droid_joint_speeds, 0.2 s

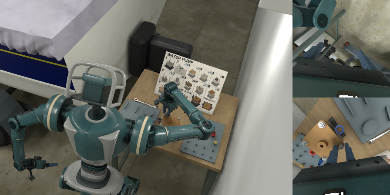R joints 71 59 -70 113 -98 97 -97, 418 -265 929, 0 0 -100, 53 85 0, 23. L joints 5 57 -119 63 -104 -66 -159, 82 390 557, 61 -46 -64, 18 87 -46, 110. Torso joints 382. Base. Camera -761 -391 2283, 67 15 -72, 27 -96 6

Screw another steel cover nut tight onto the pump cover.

[0.19, 0.04, -0.21, 0.01, 0.05, -0.09, -2.22, 0.79, 0.00, 0.01, 0.00, 0.02, 0.00, 0.00, -0.01, 0.00, -0.004, 0.000, 0.000, 0.00]
